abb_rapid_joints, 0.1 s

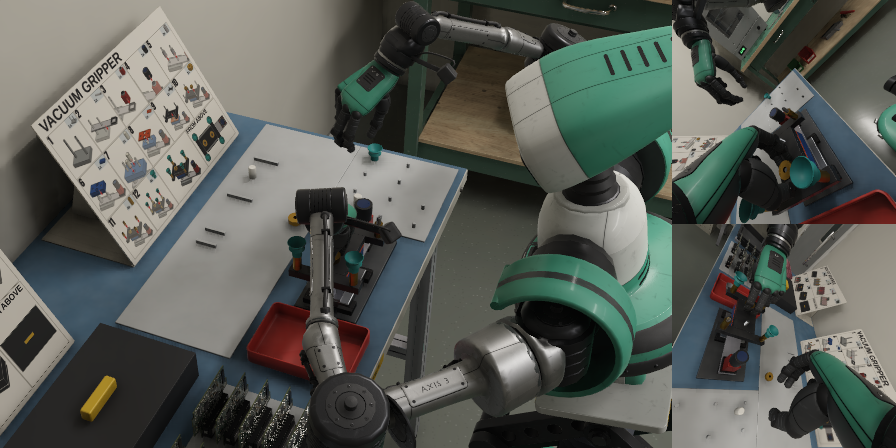R joints 86 67 -52 119 95 -76 -13, 477 -186 173, 15 -9 -99, 49 87 -1, 37, tips 15 21 124, 23 73 125, 7 73 126, -10 40 66, -21 39 59. L joints 97 53 -76 121 98 -63 -21, 437 47 109, 16 1 -99, -8 100 0, 25, tips 14 -28 124, 24 -68 126, 6 -68 126, -10 -40 63, -22 -39 57. Torso joints 189. Base. Camera 28 1088 1169, 27 -70 -66, -93 -36 0
T_ROB_R: MoveAbsJ [86.4,67.1,-52.0,118.6,94.8,-76.3,-12.9], vmax, fine, tool0;
T_ROB_R: g_MoveTo 36.6;
T_ROB_R: Set_thumb [15.2,21.2,124.3];
T_ROB_R: Set_index [23.4,72.8,125.0];
T_ROB_R: Set_middle [6.7,72.8,125.8];
T_ROB_R: Set_ring [-9.6,40.4,65.9];
T_ROB_R: Set_little [-21.4,38.9,59.2];
T_ROB_L: MoveAbsJ [97.1,53.0,-75.7,120.9,97.6,-63.0,-21.4], vmax, fine, tool0;
T_ROB_L: g_MoveTo 25.0;
T_ROB_L: Set_thumb [14.1,-28.2,123.8];
T_ROB_L: Set_index [23.9,-68.4,125.8];
T_ROB_L: Set_middle [6.0,-67.9,125.9];
T_ROB_L: Set_ring [-10.0,-39.7,63.2];
T_ROB_L: Set_little [-21.6,-39.2,57.1];
Set_torso [189.3];
Set_base [0.0,0.0,0.0];

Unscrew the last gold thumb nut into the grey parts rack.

T_ROB_R: MoveAbsJ [86.5,67.1,-51.9,118.6,94.9,-76.5,-12.9], vmax, fine, tool0;
T_ROB_R: g_MoveTo 36.8;
T_ROB_R: Set_thumb [15.3,20.9,124.3];
T_ROB_R: Set_index [23.4,72.7,125.0];
T_ROB_R: Set_middle [6.6,72.9,125.8];
T_ROB_R: Set_ring [-9.6,40.5,65.5];
T_ROB_R: Set_little [-21.2,38.8,59.2];
T_ROB_L: MoveAbsJ [94.7,47.4,-73.1,109.3,114.2,-73.0,-55.5], vmax, fine, tool0;
T_ROB_L: g_MoveTo 28.7;
T_ROB_L: Set_thumb [14.1,-26.3,123.7];
T_ROB_L: Set_index [23.8,-69.5,125.7];
T_ROB_L: Set_middle [6.0,-70.3,124.8];
T_ROB_L: Set_ring [-10.1,-39.9,63.3];
T_ROB_L: Set_little [-21.0,-39.0,56.6];
Set_torso [188.3];
Set_base [0.0,0.1,0.0];
